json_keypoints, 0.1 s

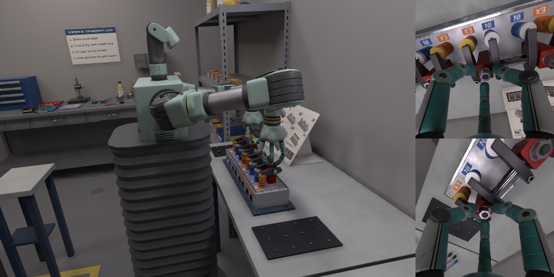R 424 -165 179, 0 0 -100, 99 12 0, 30, tips 0 -23 146, 20 12 146, -20 12 147. L 423 59 179, 0 0 -100, -28 96 0, 32, tips 0 24 147, 20 -12 146, -21 -12 147. Base. Camera 34 -1056 625, 15 93 -34, 98 -18 -6
{"right": {"points": [423.6, -164.8, 299.1, 398.6, -167.8, 179.1, 448.6, -161.5, 179.1], "thumb": [0.0, -23.3, 146.4], "index": [20.1, 11.5, 146.3], "middle": [-20.0, 11.8, 146.9]}, "left": {"points": [423.7, 58.6, 299.5, 416.2, 83.5, 179.5, 430.6, 33.9, 179.5], "thumb": [0.0, 23.7, 146.8], "index": [20.4, -12.1, 146.3], "middle": [-20.6, -12.2, 146.8]}, "base": [0.0, 0.0, 0.000]}

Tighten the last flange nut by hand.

{"right": {"points": [423.6, -164.0, 298.9, 398.6, -167.0, 178.9, 448.6, -160.8, 178.9], "thumb": [0.0, -23.4, 146.3], "index": [20.1, 11.3, 145.7], "middle": [-19.9, 11.8, 147.0]}, "left": {"points": [424.2, 58.8, 299.3, 416.7, 83.7, 179.3, 431.1, 34.1, 179.3], "thumb": [0.0, 23.9, 147.1], "index": [20.3, -12.0, 146.2], "middle": [-20.8, -12.3, 146.0]}}
